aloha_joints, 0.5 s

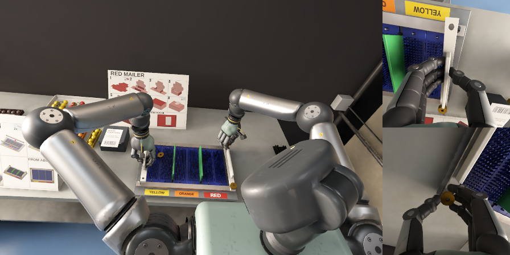R joints 113 2 -130 65 -65 40 32, 628 -67 44, -7 0 -100, -51 86 3, 24, tips 0 -19 145, 23 12 146, 0 22 148, -23 12 146. L joints 130 51 -133 109 -73 25 55, 481 322 66, -8 -6 -99, -6 100 -5, 2, tips 0 11 144, 23 -8 146, 0 -8 146, -23 -8 147. Torso joints 671. Base. Camera -83 214 806, 73 -9 -68, -2 -99 11
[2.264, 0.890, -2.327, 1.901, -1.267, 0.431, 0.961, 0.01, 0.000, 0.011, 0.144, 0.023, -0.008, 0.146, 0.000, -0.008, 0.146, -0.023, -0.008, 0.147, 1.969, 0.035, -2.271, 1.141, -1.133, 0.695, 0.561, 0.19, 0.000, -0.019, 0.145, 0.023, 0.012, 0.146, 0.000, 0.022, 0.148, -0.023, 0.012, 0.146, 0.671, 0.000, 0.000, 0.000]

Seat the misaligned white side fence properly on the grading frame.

[2.272, 0.897, -2.343, 1.896, -1.277, 0.425, 0.877, 0.00, 0.000, -0.017, 0.127, 0.023, 0.007, 0.138, 0.000, 0.008, 0.138, -0.023, 0.011, 0.138, 1.969, 0.036, -2.271, 1.141, -1.133, 0.695, 0.561, 0.07, 0.000, -0.016, 0.144, 0.023, 0.012, 0.146, 0.000, 0.013, 0.146, -0.023, 0.012, 0.146, 0.671, 0.000, 0.000, 0.000]
